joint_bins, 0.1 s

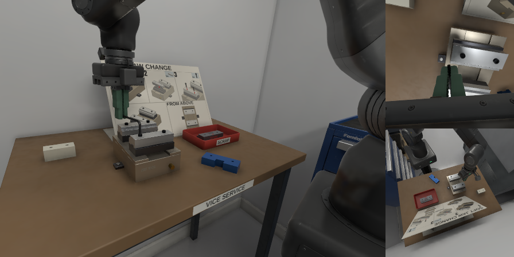R joints -26 43 76 1 61 22, 583 182 136, 0 1 -100, 6 -100 -1, 4. Torso joints 498. Camera 132 419 265, 62 -72 -31, -74 -67 7

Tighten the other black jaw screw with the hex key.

131 127 130 128 127 147 0 128
